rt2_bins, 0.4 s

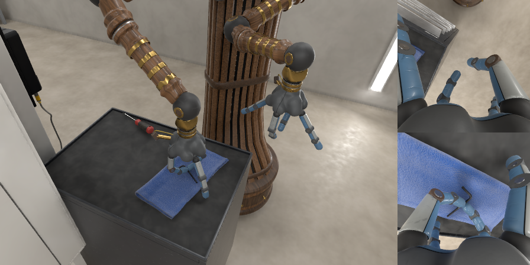R 513 -521 902, 0 0 -100, -20 98 0, 0, tips 0 -9 162, 122 0 174, 0 10 163, -121 0 174. L 541 -190 1020, 0 0 -100, -50 86 0, 30, tips 0 25 179, 144 0 159, 0 -25 179, -145 0 159. Camera 1118 -718 1647, -70 27 -66, 35 94 2

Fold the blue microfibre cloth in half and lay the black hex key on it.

0 120 130 183 128 128 128 231 128 119 128 140 128 121 128 136 128 116 128 121 128 128 128 128 128 128 216 128 128 128 128 128 128 128 128 128 128 128 128
